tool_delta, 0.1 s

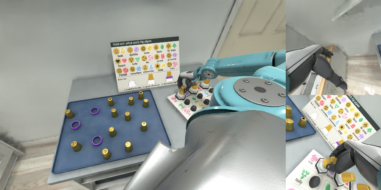R 227 500 536, 0 100 0, -44 0 90, 23, tips 15 26 124, 21 65 125, 4 64 125. L -507 -20 29, 0 100 0, 79 0 -62, 96, tips 15 12 123, 21 -106 124, 4 -106 125. Base. Head -52 46. Camera 1407, 0 72 69, 100 0 0

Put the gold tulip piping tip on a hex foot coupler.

R501500503500500500485t502513497i499490497m500497499 L500500500 B500500500
